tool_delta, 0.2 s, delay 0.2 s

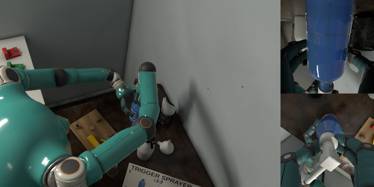R 164 1429 963, -1 100 4, -38 4 -92, 25, tips 0 -21 145, 12 22 146, -12 20 146. L 161 1529 963, 64 21 -74, 75 0 66, 66, tips 0 41 145, 12 -42 146, -12 -41 147. Base. Camera 2300, 9 82 57, 99 -11 0

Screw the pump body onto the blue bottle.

R500500503493500500486t500529486i500474489m500476490 L500499500500500501485t500466491i500527495m500529494 B500500500
